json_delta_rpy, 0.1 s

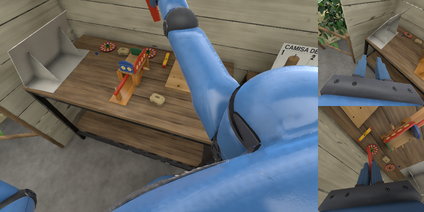R 753 -428 366, 28 -10 -95, -19 97 -16, 11. L 623 353 274, 81 -14 -58, -17 -99 0, 28. Base. Head -32 55. Camera 91 -39 633, 49 -30 -82, -53 -85 0

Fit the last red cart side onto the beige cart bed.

{"right": {"position": {"x": 4.2, "y": 9.4, "z": -1.8}, "rotation": {"roll": -3.6, "pitch": 1.0, "yaw": 5.8}, "grip": 0.00}}
